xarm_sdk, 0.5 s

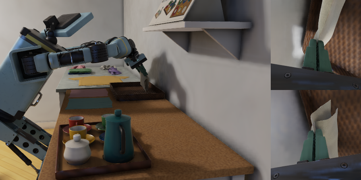R 719 -55 144, 53 0 -85, -85 0 -53, 2. L 722 136 144, 53 0 -85, -85 0 -53, 2. Base. Camera 336 -1682 378, 19 96 -20, 98 -19 0
right.set_servo_cartesian([719.0, -55.2, 144.0, -148.0, -0.1, -90.0])
right.set_gripper_position(15)
left.set_servo_cartesian([721.7, 136.2, 143.9, -148.0, -0.1, -90.0])
left.set_gripper_position(16)
base.move(0.0, 0.0, 0.0)

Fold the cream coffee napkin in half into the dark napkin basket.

right.set_servo_cartesian([690.5, -55.9, 120.6, -147.9, -0.1, -90.0])
right.set_gripper_position(13)
left.set_servo_cartesian([692.1, 136.5, 120.6, -148.0, -0.1, -90.0])
left.set_gripper_position(21)
base.move(0.0, -0.1, 0.0)
